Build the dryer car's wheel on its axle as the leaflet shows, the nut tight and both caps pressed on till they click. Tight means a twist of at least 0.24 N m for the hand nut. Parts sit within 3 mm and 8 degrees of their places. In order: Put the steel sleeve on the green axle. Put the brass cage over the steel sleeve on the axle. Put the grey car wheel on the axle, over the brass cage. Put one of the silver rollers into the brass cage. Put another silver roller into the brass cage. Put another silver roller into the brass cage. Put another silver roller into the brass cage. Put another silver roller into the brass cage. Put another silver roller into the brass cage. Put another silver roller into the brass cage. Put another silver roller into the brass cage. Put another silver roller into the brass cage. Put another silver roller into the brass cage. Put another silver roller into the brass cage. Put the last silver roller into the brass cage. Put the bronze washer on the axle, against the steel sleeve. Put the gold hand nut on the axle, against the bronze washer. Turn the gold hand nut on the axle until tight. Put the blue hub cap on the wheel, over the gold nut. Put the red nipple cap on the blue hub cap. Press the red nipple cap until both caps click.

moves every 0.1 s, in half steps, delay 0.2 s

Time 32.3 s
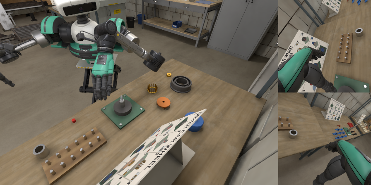C543 R357597355500600500488500401096t515488623i521606624m504606625r487607622l472604602e310592434 L464591358500600500513500599096t515512623i521394624m504394625r487393622l472396602e522596419

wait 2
Li501500500r500511501l500502501
Li502500500m501500500r500542494l502524507
Lm502500500r502564467l506554496
Li502500500m502500500r503552448l507561468
Lr502524456l504538454
Ll502512463
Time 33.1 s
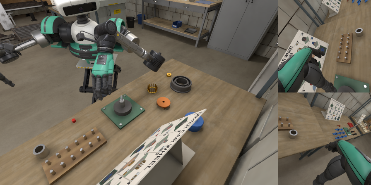C543 R357597355500600500488500401096t515488623i521606624m504606625r487607622l472604602e310592434 L464591358500600500513500599096t515512623i523394624m505394625r488449603l476437606e522596419

Lr500500495l500500483
Lr500499495l501500494
Lr500499496
Ri501500500r500489501l500498501
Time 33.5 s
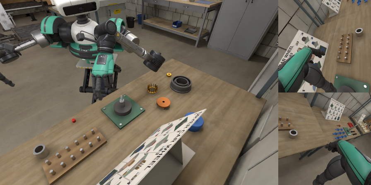C543 R357597355500600500488500401096t515488623i521606624m504606625r487607622l472604602e310592434 L464591358500600500513500599096t515512623i524395624m506394625r490461570l478461561e522596419

Ri502500500m501500500r500458494l502476507
Rm502500500r502437467l506446496
Rr503449447l507439468
Ri501500500r502476456l505461455
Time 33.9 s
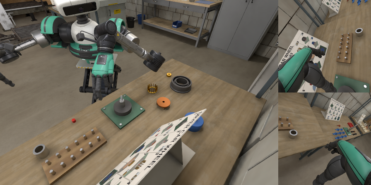C543 R357597355500600500488500401096t515488623i522605624m504606625r487578620l473590608e310592434 L464591358500600500513500599096t515512623i524395624m506394625r490460567l479461559e522596419

Rr501496479l501489465
Rl500501483
Rr500500498
Rr500501496l501500497 B500501503
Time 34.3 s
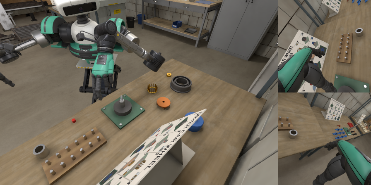C543 R357597355500600500488500401096t515488623i524605624m506606625r490539570l478539564e310592434 L464591358500600500513500599096t515512623i524395624m506394625r490460567l479461559e522596419

B498504512
Rr500500498 B496508525
Rr500500499 B494513538
B493517550
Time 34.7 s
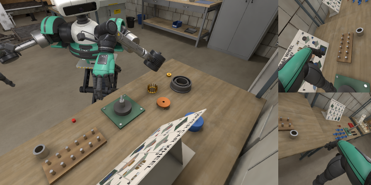C543 R362597353501600500491500400096t515488623i524605624m506606625r490540567l479539560e314592431 L469591360501600500510500600096t515512623i524395624m506394625r490460567l479461559e526596423

L506500502 B491520560
B490523568
B488525575
B487526580
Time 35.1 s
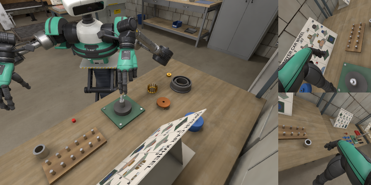C543 R394597349500600500507500400096t515488623i524605624m506606625r490540566l479539560e332592417 L498591372500600500494500600096t515512623i524395624m506394625r490460567l479461559e543596443

B487527583
B487527583
R499498502 B487527581
B488525576
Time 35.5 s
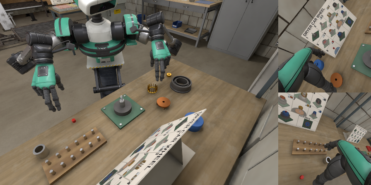C543 R432597350500600500527500404096t515488623i524605624m506606625r490540566l479539560e362592404 L530591394500600500474500597096t515512623i524395624m506394625r490460567l479461559e562596477

B490523570
B491520562
B492517552
B494513540
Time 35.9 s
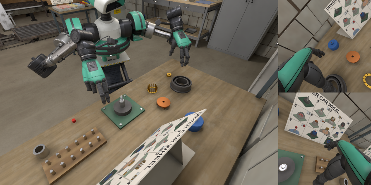C543 R471597360500600500546500411096t515488623i524605624m506606625r490540566l479539560e390592398 L557591423500600500455500589096t515512623i524395624m506394625r490460567l479461559e571596509

B496509527
B498505514
hold
hold
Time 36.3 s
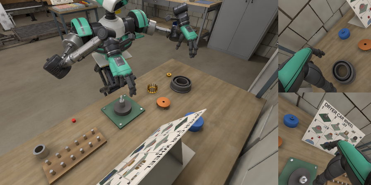C543 R489597368500600500555500417096t515488623i524605624m506606625r490540566l479539560e402592397 L569591440500600500445500584096t515512623i524395624m506394625r490460567l479461559e573596524

hold
hold
hold
hold
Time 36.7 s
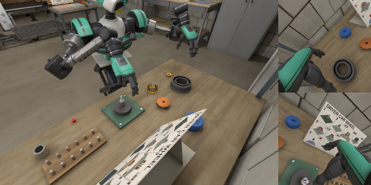C543 R489597368500600500555500417096t515488623i524605624m506606625r490540566l479539560e402592397 L569591439500600500445500584096t515512623i524395624m506394625r490460567l479461559e573596524

R502500501501500498500
R506502502504500495500
R513504504507500490500
R521506507509500484500e496506501
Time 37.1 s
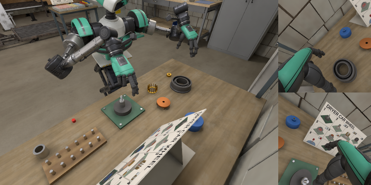C543 R490597368502600501555500417096t515488623i524605624m506606625r490540566l479539560e402592397 L569591439500600500445500584096t515512623i524395624m506394625r490460567l479461559e573596524

R529506509514500477500e493508502
R534504511517502472500e491510503
R539502514523502467500e492514504
R543500518527502460500e490516505
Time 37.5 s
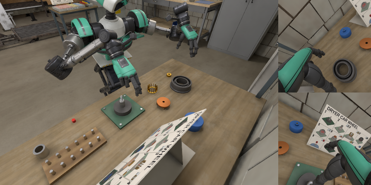C543 R495598370513599508555500416096t515488623i524605624m506606625r490540566l479539560e401594397 L569591439500600500445500584096t515512623i524395624m506394625r490460567l479461559e573596524

R547494519533504456500e487520507
R547486517538508451500e486520506
R547478517544510447500e485522508
R544468512550512442500e482524509
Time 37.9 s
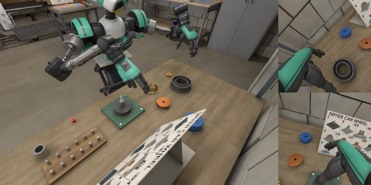C543 R505597374540588527553502415096t515488623i524605624m506606625r490540566l479539560e399598398 L569591439500600500445500584096t515512623i524395624m506394625r490460567l479461559e573596524

R538458506557514438500e482524511
R528450496562516436500e479528512
R518438483567520433500e479528512
R504432466574522431500e477526514
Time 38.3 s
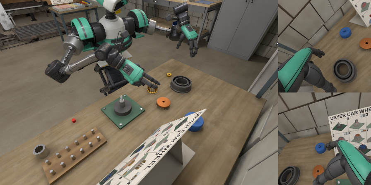C543 R515587376575544549548515413096t515488623i524605624m506606625r490540566l479539560e396602400 L569591439500600500445500584096t515512623i524395624m506394625r490460567l479461559e573596524

R487430448579522428500e476526516
R466430427582524425500e476526518
R445438407585528422500e473528519
R423452390588530419500e473528519
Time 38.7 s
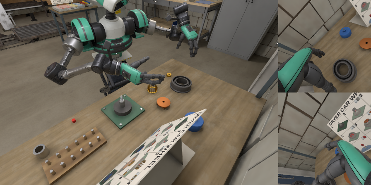C543 R515573368588486545547534419096t515488623i524605624m506606625r490540566l479539560e391607403 L569591439500600500445500584096t515512623i524395624m506394625r490460567l479461559e573596524

R401472375589532417500
R377494363590534415500
R355520360586536412500
R333542364582540406500e480528525
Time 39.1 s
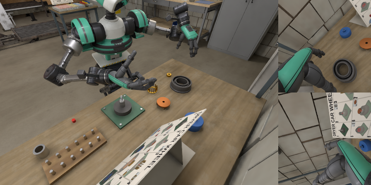C543 R494562340561421491558552437096t515488623i524605624m506606625r490540566l479539560e385611407 L569591439500600500445500584096t515512623i524395624m506394625r490460567l479461559e573596523

R309544369575546400500e483522520
R280524379563552392500e486506510
R262512396549556383500e493498502
R256520423538558378500e498496499
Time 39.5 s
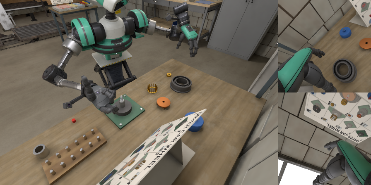C543 R454569311492421439572538442096t515488623i524605624m506606625r490540566l479539560e381615411 L569591439500600500445500584096t515512623i524395624m506394625r490460567l479461559e573596524

R263540455530560377500e501496498
R282562486524562378500e499494497
R322582505520558376500e498486493
R389586507514542381500e495476488
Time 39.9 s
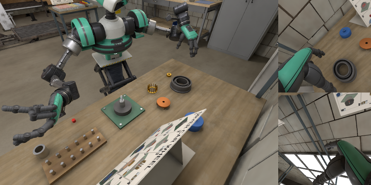C543 R409577300426467442562500421096t515488623i524605624m506606625r490540566l479539560e380614411 L569591439500600500445500584096t515512623i524395624m506394625r490460567l479461559e573596524

R455576503509526392500e494464486
R496564501505518403500e490460486
R509552505505518411500e487460489
R510548509507520418500e486464491
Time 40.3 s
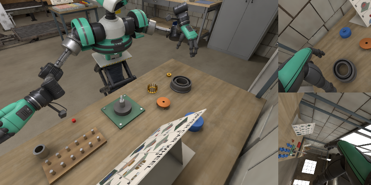C543 R389596302415539463527473408096t515488623i524605624m506606625r490540566l479539560e378607409 L568591439500600500445500584096t515512623i524395624m506394625r490460567l479461559e573596524

R508540513507524425500e487464496
R507534519507526431500e486468498
R508528521510528436500e485470500
R507524523510528442500e488474498
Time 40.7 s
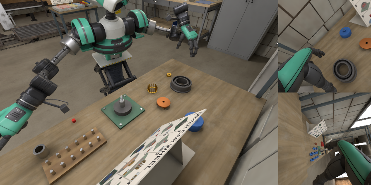C543 R392607305444580477496469405096t515488623i524605624m506606625r490540566l479539560e375600407 L569591439500600500445500584096t515512623i524395624m506394625r490460567l479461559e573596524

R505518523509528450500e487476500
R505514523509526457500e489480501
R504512520509524463500e492482500
R503506518510522469500e494484500
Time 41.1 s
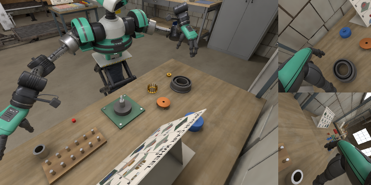C543 R395613310475596490468482407096t515488623i524605624m506606625r490540566l479539560e372596408 L569591439500600500445500584096t515512623i524395624m506394625r490460567l479461559e573596524

R502504515508520475500e494486500
R502502513506516481500e496490499
R503502509504510487500e496494501
R500500506502506492500
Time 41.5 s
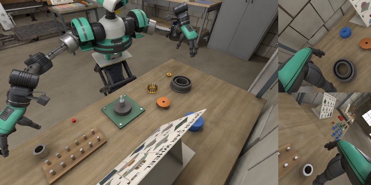C543 R396614313495600498452496413096t515488623i524605624m506606625r490540566l479539560e371593408 L569591439500600500445500584096t515512623i524395624m506394625r490460567l479461559e573596524

hold
hold
hold
R500516500t500504501i500493501m500496500 L490506486498504506500e501494498
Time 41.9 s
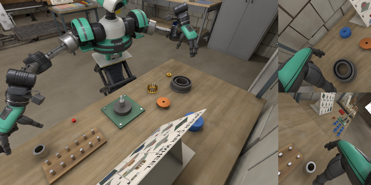C543 R397614314500600499448499415096t515488623i524605624m506606625r490540566l479539560e370593408 L569591439500600500445500584096t515512623i524395624m506394625r490460567l479461559e573596523

R500534500501500498500t500509501i500488501m500491500 L479514468496508511500e500494494
R500554500t500511501i500486501m500488500 L465524445494514519500e496506478
R500566500t500513500i500490500m500488500 L453532429492518527500
R502570501502500501500t500505500i500496500m500495500 L442542412492522533500
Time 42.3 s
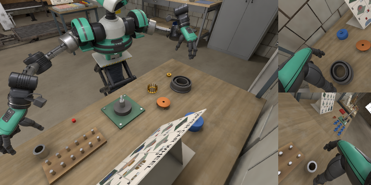C543 R397622315500600500448500415081t515498624i524592626m506596625r490540566l479539560e369594409 L563594432491600498452497587096t515512623i524395624m506394625r490460567l479461559e573596522

R501560498t500505500i500498500m500495500 L436544404489526536500
R501548498t500504500i500499500m500498500l500500499 L433548399488526538500
R500536500t500510500i500496500m500496500r500500498l500500498 L433550399488526538500
R499520502t500502500i500500499m500499500r500500499l500500499 L431550399488526538500
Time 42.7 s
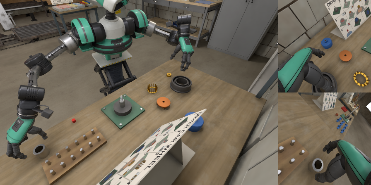C543 R397634314500600500448500415069t515505624i524588626m506590625r490540566l479539560e369597410 L550603412465594495469493595096t515512623i524395624m506394625r490460567l479461559e568604509

Rt500499500i500501500m500499500l500500501 L431548399488526538500
Ri500502500r500500501l500500501 L434548397488524538500
L437548401486524538500
Rt500499500 L442544411487522534500
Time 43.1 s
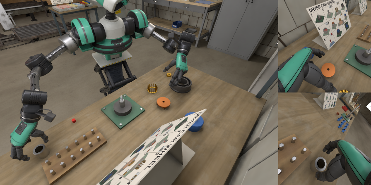C543 R397636314500600500448500415067t515506624i524589625m506589625r490540566l479539560e368597411 L537612394444583498486494599096t515512623i524395624m506394625r490460567l479461559e559610494

L448538425489518528500
L461528444493514521500
L473522460495508515500
L488510479495504509500
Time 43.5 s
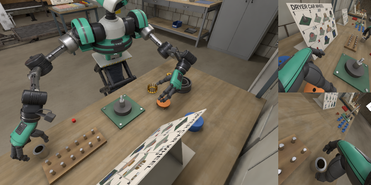C543 R397636314500600500448500415068t515506624i524589625m506589625r490540566l479539560e368597411 L525620378427569503502499600096t515512623i524395624m506394625r490460567l479461559e548611481

hold
hold
hold
hold
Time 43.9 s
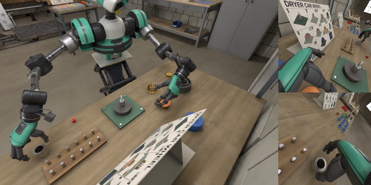C543 R397636314500600500448500415068t515506624i524589625m506589625r490540566l479539560e368597411 L524620376425567502503500600096t515512623i524395624m506394625r490460567l479461559e545611479

hold
L502498501
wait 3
R499516502
R499534502
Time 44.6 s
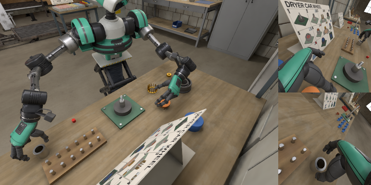C543 R397636314500600500448500415068t515506624i524589625m506589625r490540566l479539560e368597411 L524620376426567502503501600096t515512623i524395624m506394625r490460567l479461559e545611479

R499544502
R499538502
R499524502
hold
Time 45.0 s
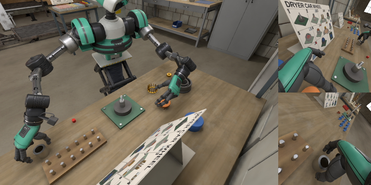C543 R397644315500600501448501415068t515506624i524589625m506589625r490540566l479539560e368599411 L524620376426567502503501600096t515512623i524395624m506394625r490460567l479461559e545611479

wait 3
Rt500503500i500497500m501497500
Rt500505500i500495500m501495500
Rt500505500i500495500m500495500
Rt500505500i500495500m500495500
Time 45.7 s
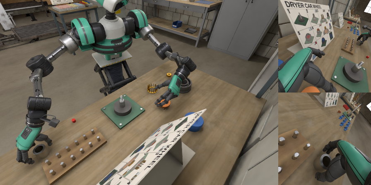C543 R397644315500600500448500415066t515507624i524587625m506587625r490540566l479539560e368600411 L524620376426567502503501600096t515512623i524395624m506394625r490460567l479461559e545611479

Rt500504500i500495500m500495500
Rt500504500i500495500m500495500
Rt500504500i500495500m500495500
Rt500504500i500495500m500495500
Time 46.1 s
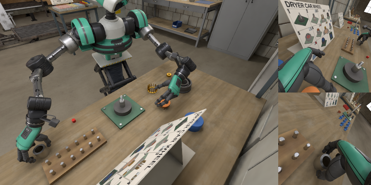C543 R397644315500600500448500415053t515513624i524581625m506581625r490540566l479539560e368600411 L524620376426567502503501600096t515512623i524395624m506394625r490460567l479461559e545611479

Rt500504500i500495500m500495500
Rt500499500i500495500m500495500
Ri500495500m500495500
Ri500495500m500495500
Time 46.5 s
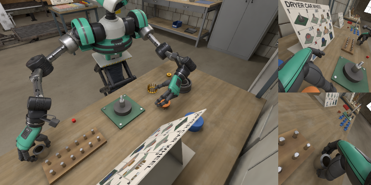C543 R397644315500600500448500415044t515515625i524574625m506574625r490540566l479539560e368600411 L524620376426567502503501600096t515512623i524395624m506394625r490460567l479461559e545611479

Ri500495500m500499500
Rt500502500i500499500m500499500
Rt500511499i500497499m500496498r500500499l500500499
Rt501518497i499494498m500492497r500500497l501500497
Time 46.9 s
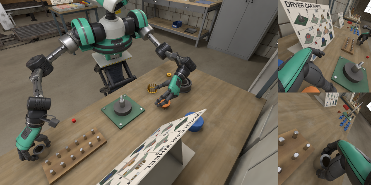C543 R397644315500600500448500415041t515515624i524570625m506571625r490540565l478539559e368600411 L524620376426567502503501600096t515512623i524395624m506394625r490460567l479461559e545611479

Rt501522496i499491497m499490496
Ri499491498r500500497
Rt501521496i499490498m500488497r500500497l501500498
Rm500489497l501500498
R500496500r500500497l500500498
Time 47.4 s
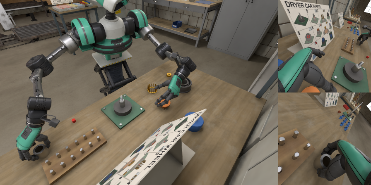C543 R397644315500600500448501415039t515516624i524569625m506571625r490540562l479539556e368600411 L524620376426567502503501600096t515512623i524395624m506394625r490460567l479461559e545611479

Rr500500497l500500498
hold
Rr500501498l500501498
hold
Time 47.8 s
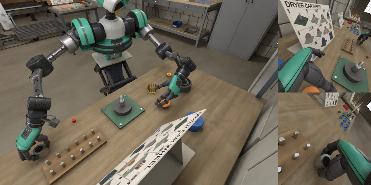C543 R397644315500600500448500415039t515516624i524569625m506570625r490540559l479540553e368600411 L524620376426567502503501600096t515512623i524395624m506394625r490460567l479461559e545611479

hold
R501478503r499501499l500501499
R506456508498498499500
R531438527498494499500
R560434548500488500500r500501499l500501499
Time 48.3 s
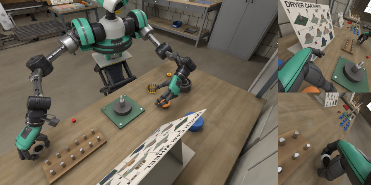C543 R397641315500600500448500414039t515516624i524569625m506570625r490541557l478541552e367599411 L524620376426567502503500600096t515512623i524395624m506394625r490460567l479461559e545611479

R586442567500484500500
R598452575500482500500e496488501
R605460579502480501500r500501499
R607456580502480501500
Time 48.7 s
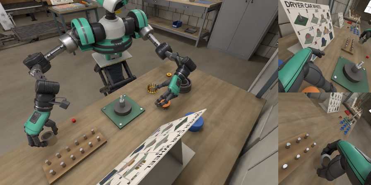C543 R415629329500600499458499409038t515516624i524569625m506571625r490542556l478542551e365596412 L524620376426567502503501600096t515512623i524395624m506394625r490460567l479461559e545611479

R609460580503480499500
R610462578501480498500
R608466582502480501500
R608468584502480501500e555516473
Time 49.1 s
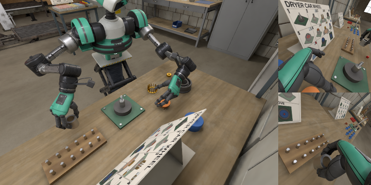C543 R433622342500600499470499405038t515516624i524569625m506571625r490543556l478542551e370598410 L524620376426567502503500600096t515512623i524395624m506394625r490460567l479461559e545611479

R610466583500480500500e566514470
R611464579501480498500e577510470
R613464580503480499500e578488466
R611466579502480501500e572460466
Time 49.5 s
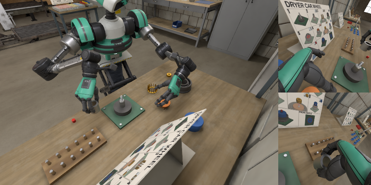C543 R455616359500600499483499401038t515516624i524569625m506571625r490543556l478542551e383601404 L524620376426567502503500600096t515512623i524395624m506394625r490460567l479461559e545611479

R597470570500482500500e562446469
R579474561500484500500e549446478
R552496541501490498500e529462488
R530512524501494498500e510476495
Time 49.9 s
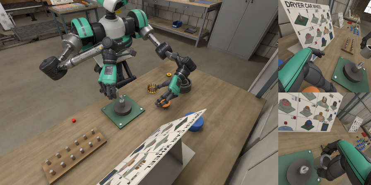C543 R475611373500600499495499400038t515516624i524569625m506571625r490543556l478542551e396592398 L524621376425567502503500600096t515512623i524395624m506394625r490460567l479461559e545611479

R510516509e498490499
R501506503
hold
R499498502
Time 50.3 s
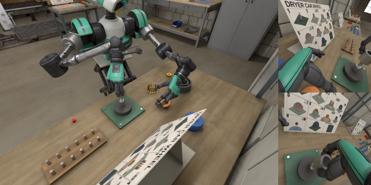C543 R479613376500600499498499400038t515516624i524569625m506570625r490543556l478542551e397589397 L524620376426567502503501600096t515512623i524395624m506394625r490460567l479461559e545611479

hold
hold
R499504502
R500512506e494494500
R500522506e490488499
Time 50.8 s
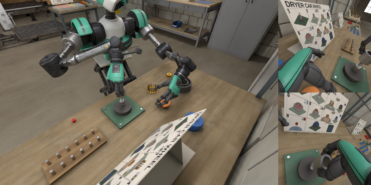C543 R479614376500600500498500400038t515516624i524569625m506571625r490543556l478542551e397589397 L524620376426567502503501600096t515512623i524395624m506394625r490460567l479461559e545611479

R499526504e489494501
R499534502e493508502
R499536502
R499536502
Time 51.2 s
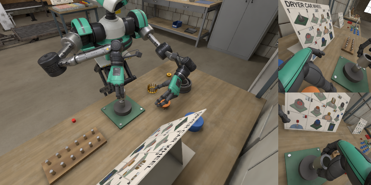C543 R479619377500600499498499400038t515516624i524569625m506570625r490543556l478542551e396589398 L524620376426567502503501600096t515512623i524395624m506394625r490460567l479461559e545611479

R500532500
R501536498
R502542501
R499542502
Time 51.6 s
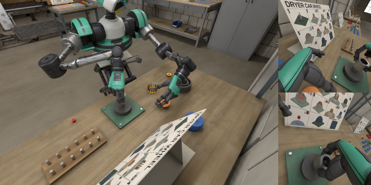C543 R479628377500600500498500400038t515516624i524569625m506571625r490543556l478542551e395592398 L524620376426567502503501600096t515512623i524395624m506394625r490460567l479461559e545611479

R497534501
R497520501
hold
hold
